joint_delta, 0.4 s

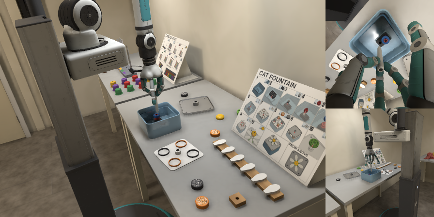R joints -18 40 143 7 -3 21, 321 84 187, 0 -1 -100, 98 -18 0, 8, tips 0 -12 145, 89 -29 145, 8 10 146, -7 9 145, -89 -29 145. Torso joints 930. Base. Camera -122 -983 686, 36 82 -45, 87 -46 -14

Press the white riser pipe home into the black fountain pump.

R497564471425464578492t501512493i499500500m492487491r506494496l501500500 B500500500
